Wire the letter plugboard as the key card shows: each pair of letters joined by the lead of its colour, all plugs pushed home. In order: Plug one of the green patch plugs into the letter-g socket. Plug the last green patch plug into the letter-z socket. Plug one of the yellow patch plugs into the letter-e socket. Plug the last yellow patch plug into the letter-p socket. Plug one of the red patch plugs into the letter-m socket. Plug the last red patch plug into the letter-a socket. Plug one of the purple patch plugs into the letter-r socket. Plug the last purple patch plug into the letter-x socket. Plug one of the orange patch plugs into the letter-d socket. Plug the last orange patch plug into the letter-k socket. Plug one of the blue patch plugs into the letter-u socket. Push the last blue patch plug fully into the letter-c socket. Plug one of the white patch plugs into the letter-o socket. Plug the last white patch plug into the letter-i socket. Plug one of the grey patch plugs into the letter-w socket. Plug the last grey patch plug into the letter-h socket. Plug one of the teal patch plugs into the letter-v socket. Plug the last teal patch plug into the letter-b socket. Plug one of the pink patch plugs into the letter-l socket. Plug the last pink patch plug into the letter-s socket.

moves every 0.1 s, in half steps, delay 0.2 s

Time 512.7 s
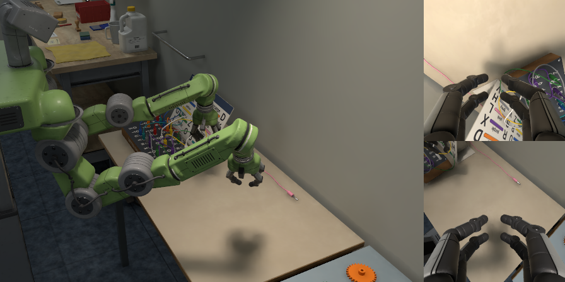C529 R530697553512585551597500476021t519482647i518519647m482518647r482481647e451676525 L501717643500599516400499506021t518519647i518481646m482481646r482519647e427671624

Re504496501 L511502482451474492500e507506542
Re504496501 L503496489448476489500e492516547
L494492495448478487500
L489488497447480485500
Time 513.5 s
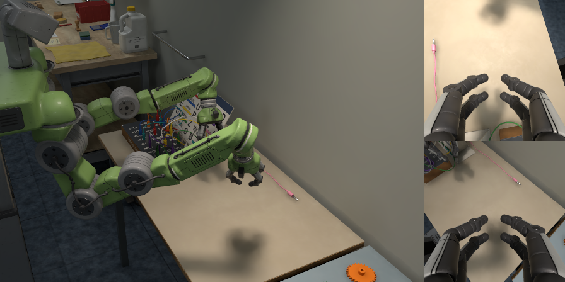C529 R530697553512585551597500476021t519482647i518519647m482518647r482481647e451675524 L504716633516585450405500469021t518519647i518481646m482481646r482519647e421676640

L482488504469492489500
L488492502481496492500
L492496501490498495500
hold
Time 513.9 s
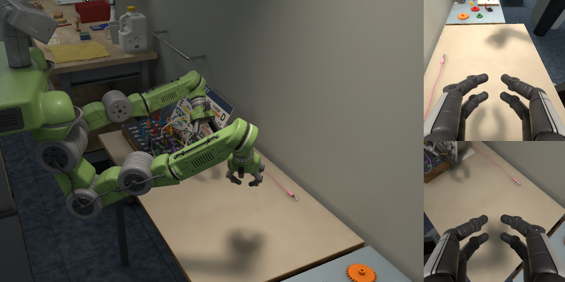C529 R530697553512585551597500476021t519482647i518519647m482518647r482481647e451675524 L501713633527568432407500462021t518519647i518481646m482481646r482519647e414681643

hold
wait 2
L496500501
hold
L496500501
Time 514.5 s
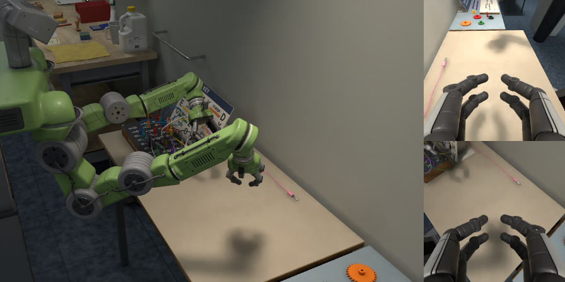C529 R530697553512585551597500476021t519482647i518519647m482518647r482481647e451675524 L501713633529565430407500462021t518519647i518481646m482481646r482519647e414682643

L496498501
L496498501
hold
B502498500
B510492500
B520483499
B530474498
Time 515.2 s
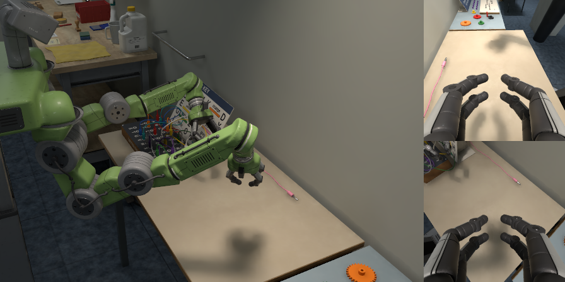C529 R530697553513585551597500476021t519482647i518519647m482518647r482481647e453675524 L501713633529565430407500462021t518519647i518481646m482481646r482519647e416682643

B538467498
B544462498
B547460498
B547461498
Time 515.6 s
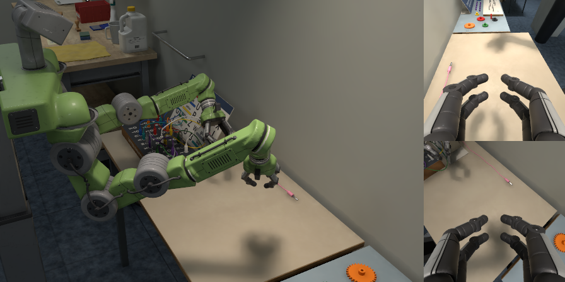C529 R548697548513585551597500476021t519482647i518519647m482518647r482481647e473675519 L519713628528565430407500462021t518519647i518481646m482481646r482519647e436681638

B543464499
B538467499
B531473499
B522481499
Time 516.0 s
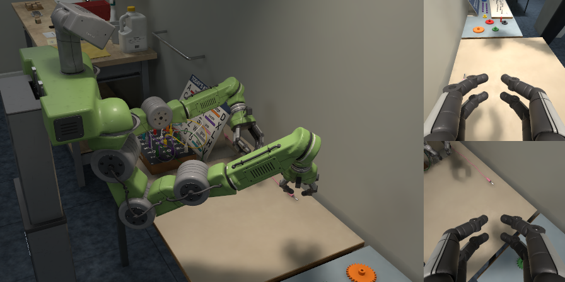C529 R573697540513585551597500475021t519482647i518519647m482518647r482481647e496675512 L545713621528566430407500463021t518519647i518481646m482481646r482519647e460682631

B511491499
hold
hold
hold
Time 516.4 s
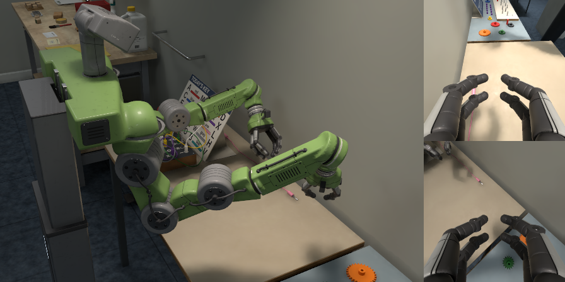C529 R584698537513585551597501475021t519482647i518519647m482518647r482481647e504675510 L556714618527566430407500463021t518519647i518481646m482481646r482519647e467682629

hold
hold
hold
hold
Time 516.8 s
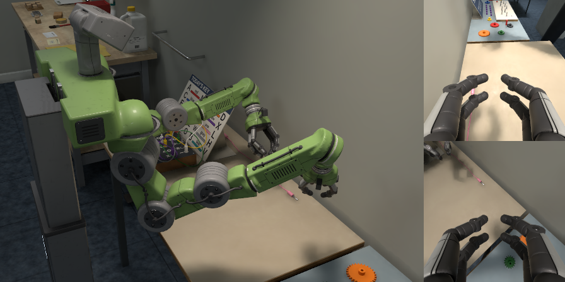C529 R582696538513585551597500475021t519482647i518519647m482518647r482481647e504675510 L554713618528565430407500463021t518519647i518481646m482481646r482519647e468682630

hold
hold
hold
R498506501 L498506501
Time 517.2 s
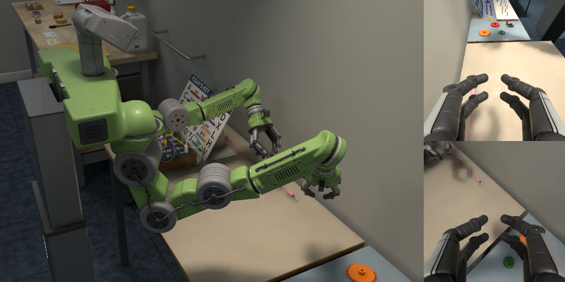C529 R583697537513585551597500475021t519482647i518519647m482518647r482481647e504675510 L555713618528565430407500463021t518519647i518481646m482481646r482519647e468682629

R500518500e504520501 L500520500e503518501
R498532501e504534501 L497532499e503534501
R498536501e503538501 L496536499e503538501
R496528501e503532501 L496528501e503532501
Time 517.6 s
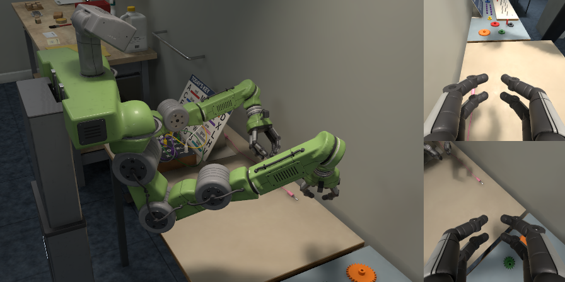C529 R583700537513585551597500475021t519482647i518519647m482518647r482481647e504679510 L555716618528565430407500463021t518519647i518481646m482481646r482519647e468685629

R496512501 L496514501
hold
hold
R496500499
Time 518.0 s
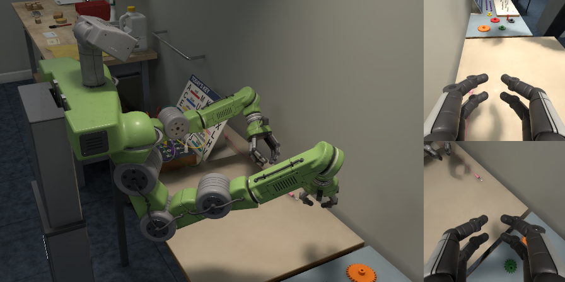C529 R583705538513585551597500475021t519482647i518519647m482518647r482481647e504683510 L555721618528565430407500463021t518519647i518481646m482481646r482519647e468690630

hold
L500500500
L513502494503494501500e510506497
L529508486507488502500
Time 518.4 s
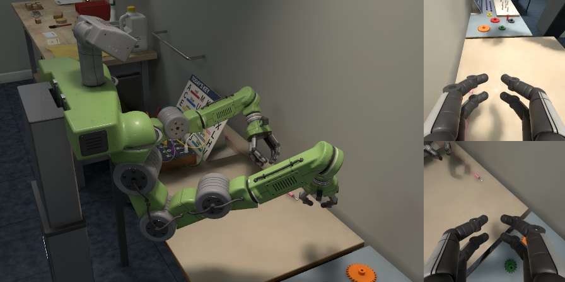C529 R583705538513585551597500475021t519482647i518519647m482518647r482481647e504683510 L555721618528565430407500463021t518519647i518481646m482481646r482519647e468690630

L546522487504476501500
L558538496499466498500
L554552510484466490500
L543552524470474478500
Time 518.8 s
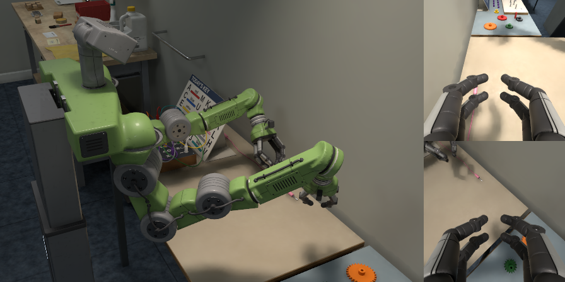C529 R583705537513585551597500475021t519482647i518519647m482518647r482481647e504684510 L563725616535567435412500452021t518519647i518481646m482482646r482519647e470694627

L528550529468480472500
L515546527471484476500
L505540515479488481500
L499530509487490485500
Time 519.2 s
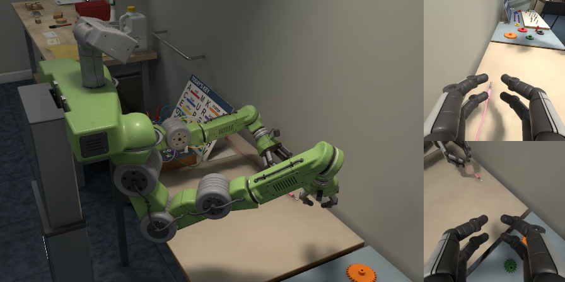C529 R583705538513585551597500475021t519482647i518519647m482518647r482481647e504684510 L573736620554548432422500438021t518519647i518481646m482482646r482519647e468704630

L497516503493494492500
L496506501
L498498501
hold
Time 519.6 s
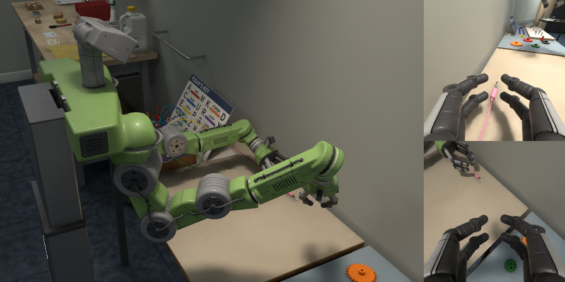C529 R583705538513585551597500475021t519482647i518519647m482518647r482481647e504684510 L573741622562538431425500434021t518519647i518481646m482482646r482519647e466709631

hold
hold
hold
L497496499
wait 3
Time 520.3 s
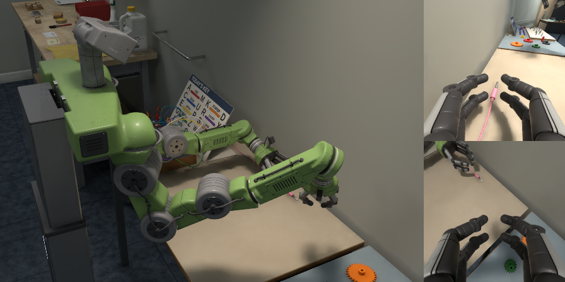C529 R583705538513585551597500475021t519482647i518519647m482518647r482481647e504684510 L573741622562538431425500433021t518519647i518481646m482482646r482519647e466709630

L503514497500498500500
L511528494500496500500
L512538492498494501500
L510538493
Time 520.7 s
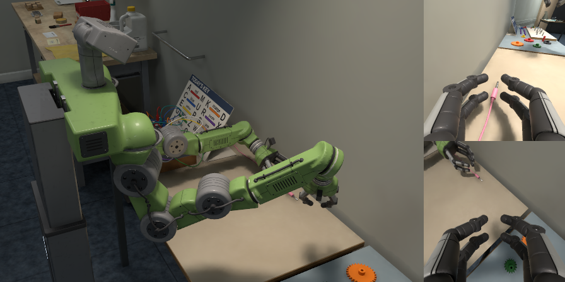C529 R583705538513585551597500475021t519482647i518519647m482518647r482481647e504684510 L575744621563538432426500432021t518519647i518481646m482482646r482519647e467710630

L506534494
L501524496
L499516498
L498510501
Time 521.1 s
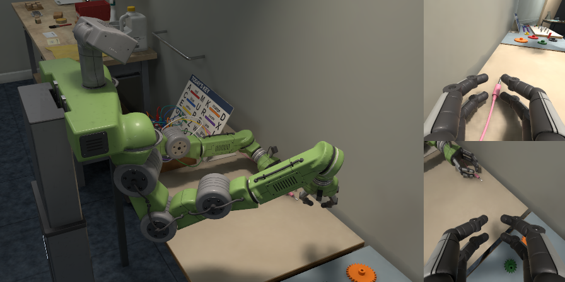C529 R583705538513585551597500475021t519482647i518519647m482518647r482481647e504684510 L577751620564537432427499431021t518519647i518481646m482482646r482519647e469711630

L498504501
L496504499
hold
hold
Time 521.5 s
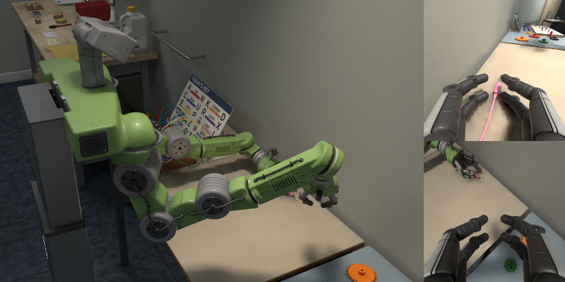C529 R582705537513585551597500475021t519482647i518519647m482518647r482481647e504684510 L577752620564537433428500431021t518519647i518481646m482482646r482519647e469711630

Lt500494499i500505500m500504500r500495500
hold
Lt500494500i500505500m500504500r500494500
Lt500496500i500505500m500505500r500494499
Lt500496500i500505500m500505500r500493499
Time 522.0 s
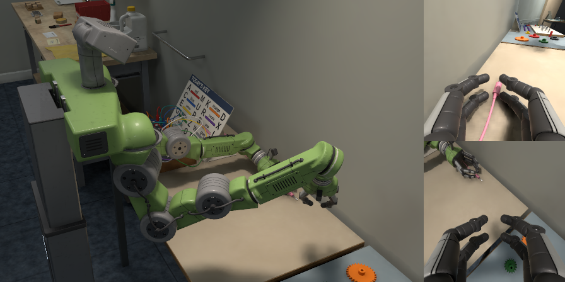C529 R583705538513585551597500475021t519482647i518519647m482518647r482481647e504684510 L577752620564537433428500431012t518513646i518485647m482483647r482517647e469711630

Lt500495500i500505500m500505500
L496504499500500500500t500495500i500505500m500506500r500495500
Lt500495500i500505500m500507499r500495500
Li500504500m500507499r500495500
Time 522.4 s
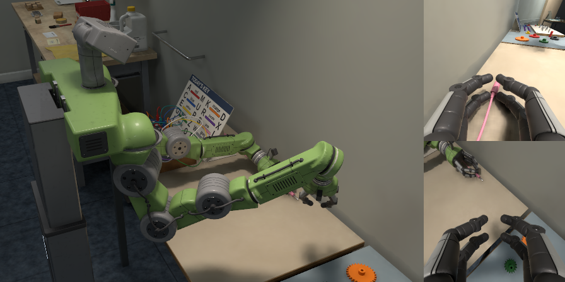C529 R583705538513585551597500475021t519482647i518519647m482518647r482481647e504684510 L577752620564537433428500431001t518508647i518491647m482486647r482510646e469711630

Lm500505499r500495500
Lt500496498i500507497m500508497r500494497
Lt500490495i500515493m500517493r500486493
Lt500485492i500522488m500525488r500479488
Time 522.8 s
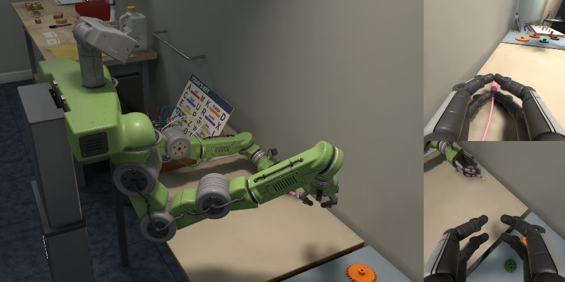C529 R583705538513585551597500475021t519482647i518519647m482518647r482481647e504684510 L577752620564537433428500431000t518506647i518493648m482488648r482507648e469711630

Lt500484492i500523487m500526487r500478488
L495504497
hold
hold
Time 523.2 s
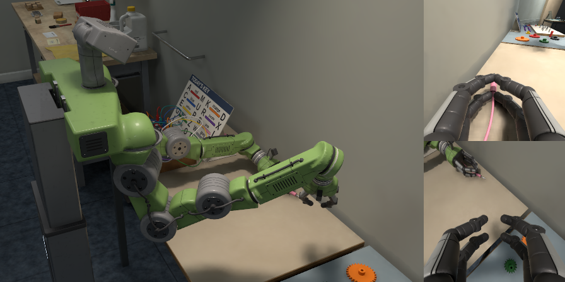C529 R583705538513585551597500475021t519482647i518519647m482518647r482481647e504684510 L577752620564537433428500431000t518504646i518494647m482489647r482506647e469711630

hold
hold
hold
hold
hold
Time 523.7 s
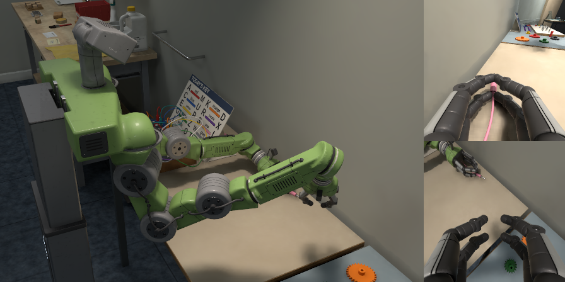C529 R583705538513585551597500475021t519482647i518519647m482518647r482481647e504684510 L577752620564537433428500431000t518504646i518494647m482489647r482506647e469711630

hold
hold
L495498497
L496488495
L499472492498504501500
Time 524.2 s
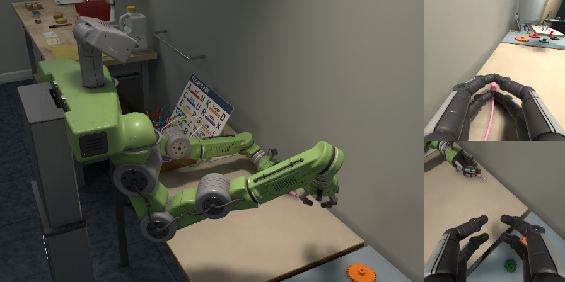C529 R583705538513585551597500475021t519482647i518519647m482518647r482481647e504684510 L577752620564537433428500431000t518504646i518494647m482489647r482506647e469711630

L501460489497506499500
L507450483e510488497
L514442472499504498500e512486490
L521438460e519480486
